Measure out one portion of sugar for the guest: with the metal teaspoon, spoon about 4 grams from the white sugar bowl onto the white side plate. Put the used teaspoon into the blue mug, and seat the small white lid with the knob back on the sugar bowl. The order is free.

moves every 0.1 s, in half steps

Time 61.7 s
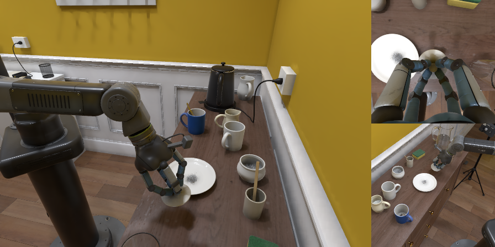C530 R491600348541591490421530446016t500483646i517500646m501515646r486500646e374538353

R571480596500500496500
R572482591499500494500
R574484586
R578484584498500494500
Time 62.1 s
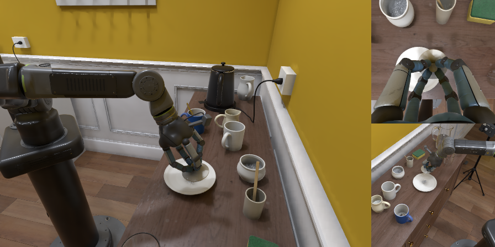C530 R505597365544589490422532446016t500483646i517500646m501515646r486500646e387536358

R581488583
R582490580499500494500e580500549
R588494573499500492500
R586492563499500492500
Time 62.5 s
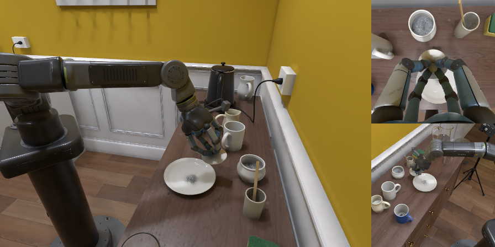C530 R520595379547588489423534446016t500483646i517500646m501515646r486500646e401536367

R560496539499500494500
R529498516
hold
hold
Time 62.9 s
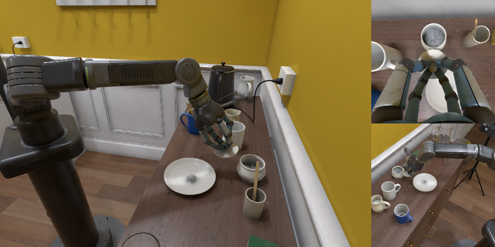C530 R528594384549587489424536446016t500483646i517500646m501515646r486500646e408539371

hold
R525500493501500502500
R553500486502500504500
R575504481502500506500
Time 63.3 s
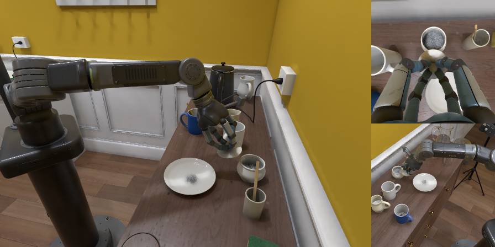C530 R532594383548587490424536446016t500483646i517500646m501515646r486500646e412541373

R576504480502500506500t500507497i487500494r510500495
R568508482
R558510484502500504500
R546514487
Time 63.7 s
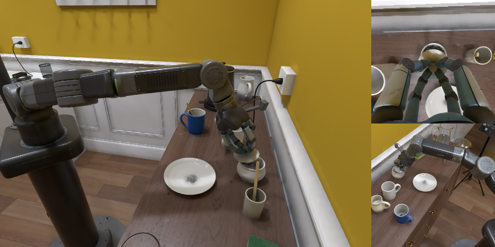C530 R545596380545589491423534447016t500483646i517501646m501515646r486500646e425550386

R534518492
R517520495497500499500
R507520497
R502514499
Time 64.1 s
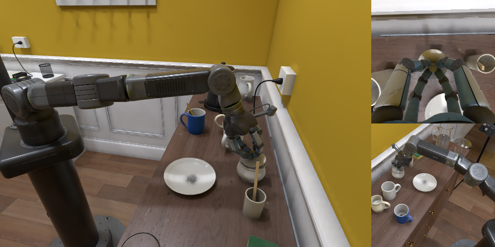C530 R549599379545589491422533446016t500483646i517501646m501515646r486500646e431555395

hold
hold
hold
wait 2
R501502497t499505497i490499495m501492496r507500496
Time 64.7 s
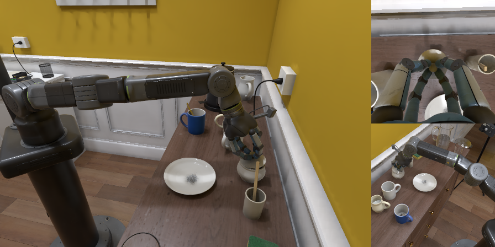C530 R549600379545589491423533446016t500483646i517501646m501515646r486500646e431555394

R503506497t499504498i492499496m501494497r505500497
R504508498t499503499i493499497m501496498r504500498
R504506500i494500497m501497498r503500499
R503506501t499503499i494500498m501497499r502501499
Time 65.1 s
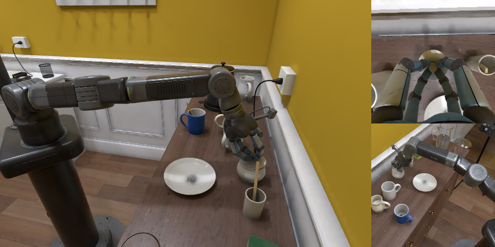C530 R550601379545589491423533446017t500482646i517500646m501515646r485499646e431556395

R504508498i495500498m501498499
Rt500502499r502501499
R502508499i495500498m500499500
Rr501500500
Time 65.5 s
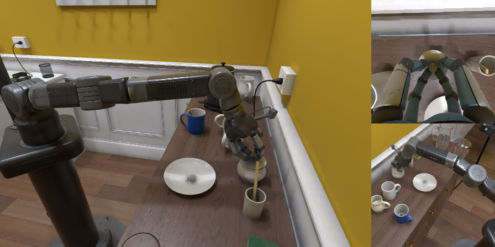C530 R550601379545589491423534446017t500482647i517500646m501515645r485500646e432557396

Ri496500498
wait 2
R500504500
R500502500
R498500501
R496500502
R496502500
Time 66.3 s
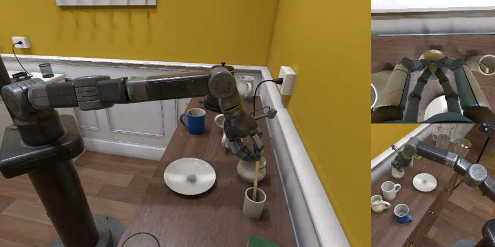C530 R549601379545589491423533446018t500482647i518500646m501515646r484499646e431556395

R497504499
R500506500
R502506499
hold
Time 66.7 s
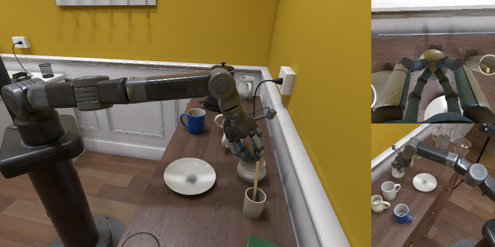C530 R549602379545589491423533446018t500481647i518500647m501515646r484499646e431556394

hold
hold
R500504500t500502499i498500499m500499500r500501500
Rt500501500i499500500m500500501r500501500
Rt500499500i501500500m500501500r499500500
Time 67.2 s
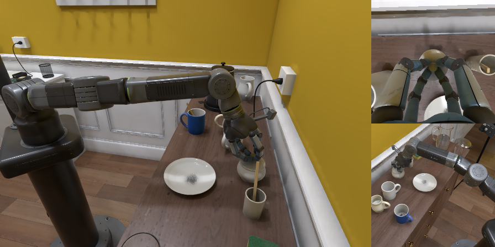C530 R549602379545589491423533446019t500480647i519500647m501515646r485499646e431556394

Rt500498500i501500500m500502500r498500500
Rt500498499i502500499m500504500r497500500
Rt500497499i503500499m500505500r496500500
Rt500497500i504500500m500506501r494500501
Ri502500500m499506501r494500501
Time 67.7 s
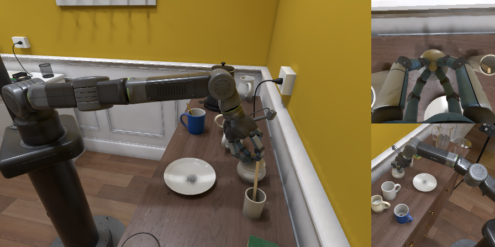C530 R549602379545589491423533446026t500477646i522500646m501518645r482499645e431556394

R496488500m499505501r495501501
R486468502m499504501r496501501
R472448506t500498500i502500500m499505501r495501501
R458440509m500503501r497500501e456444449
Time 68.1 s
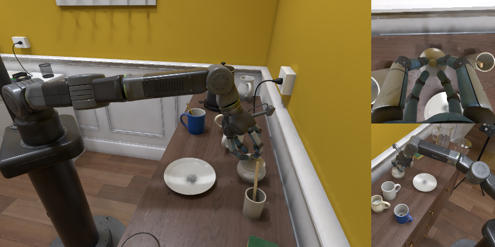C530 R547597379545589491422533446032t500475647i523500646m501523646r476499646e428553390

R445438513t500495499i506500500m500506500r495500500
R428436516t500494500i507500500m500507500r494500500
R417436518t500496500i505500500m500505500
R409436522t500493500i508500500m500508500r492500500
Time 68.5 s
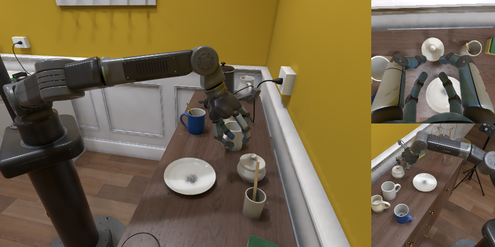C530 R535586382545589490423534446044t500470647i530500646m500530646r470499647e416541379

R405438523t500496500i505500500m500505500r495501500
R404434526t500491500i509500500m500509500r491501500
R422446521t500491500i510500500m500509500r490500500
R455468513r492500500
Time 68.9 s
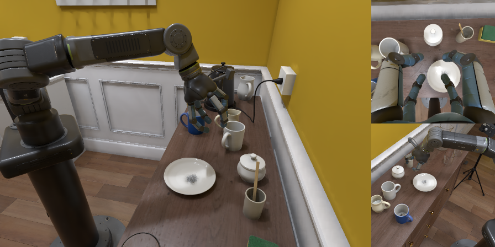C530 R518574386545589490423534446062t500460647i539500646m500539646r461500647e401530371

hold
hold
R501498502
hold
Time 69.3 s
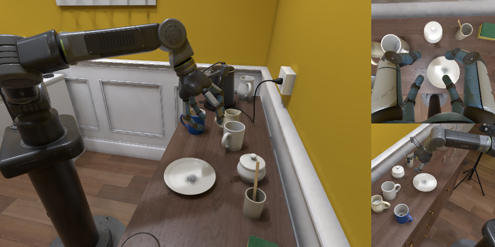C530 R516573386545589491423533446070t500457647i543500646m500542646r457500647e400529371

hold
R500500500
hold
hold
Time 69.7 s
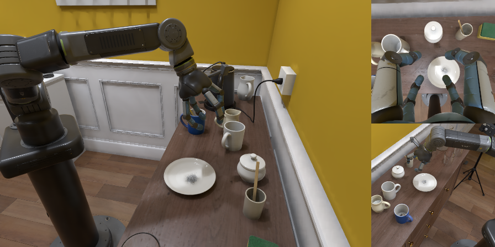C530 R516573386545589491423533446070t500457647i543500646m500542646r457500647e400529371

hold
hold
hold
hold
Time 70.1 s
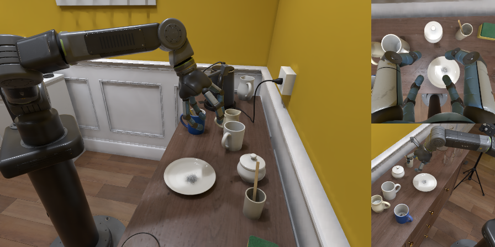C530 R516573386545589491423533446070t500457647i543500646m500542646r457500647e400529371

done
